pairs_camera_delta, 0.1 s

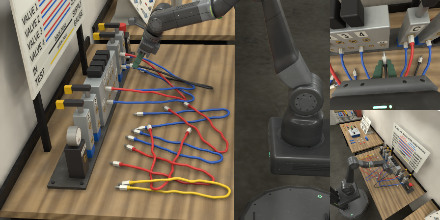R -108 -174 1924, -45 71 53, 12 -54 83, 13. Base. Camera 1025, -5 -84 -54

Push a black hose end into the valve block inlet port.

position x=-8 y=+33 z=+19 rotation rx=-0.4 ry=+2.0 rz=-3.0 grip=-13 | base forward=+0 left=+0 turn_left=+0.0
